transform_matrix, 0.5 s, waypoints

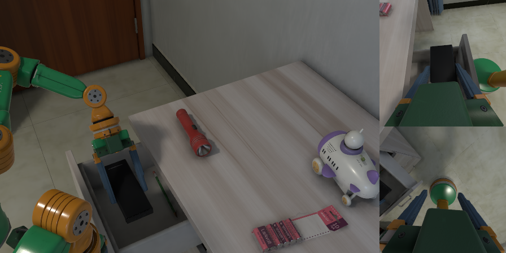R 327 37 265, 0 0 -100, 0 -100 0, 80. L 249 324 163, 47 -46 -75, -70 -71 0, 65. Camera 560 -192 902, -22 70 -67, 95 30 0
right matrix: 1.000 0.001 -0.002 0.327 0.001 -1.000 -0.002 0.037 -0.002 0.002 -1.000 0.265; gripper: 0.080
left matrix: 0.531 -0.703 0.472 0.249 -0.529 -0.711 -0.464 0.324 0.662 -0.003 -0.749 0.163; gripper: 0.065

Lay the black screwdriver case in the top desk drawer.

right matrix: 1.000 0.001 -0.001 0.327 0.001 -1.000 -0.001 0.037 -0.001 0.001 -1.000 0.265
left matrix: 0.532 -0.703 0.472 0.252 -0.529 -0.711 -0.463 0.323 0.661 -0.003 -0.750 0.079; gripper: 0.055
